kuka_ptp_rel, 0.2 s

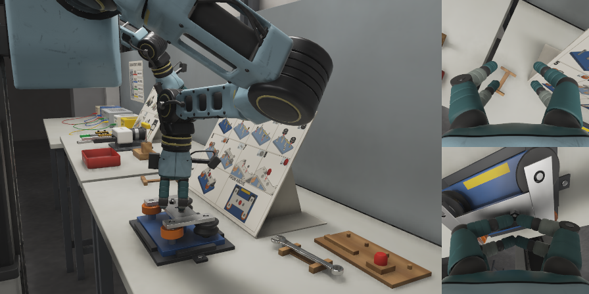R joints 59 18 -105 117 -123 81 33, 225 7 64, -9 3 -100, -32 -95 0, 3, tips 19 -10 109, 19 9 109, -19 6 107, -19 -6 107. L joints 24 111 -46 134 -120 50 -16, 397 430 224, 43 20 -88, 42 -91 0, 56, tips 19 36 131, 19 -36 131, -19 -36 131, -19 36 131. Torso joints 842. Base. Camera -11 -735 353, 42 89 -19, 90 -43 0

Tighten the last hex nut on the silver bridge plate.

R: PTP_REL {A1 -4.48, A2 0.46, A3 3.96, A4 -0.27, A5 -3.97, A6 2.26, A7 21.49}
R: GRIP(0.0)
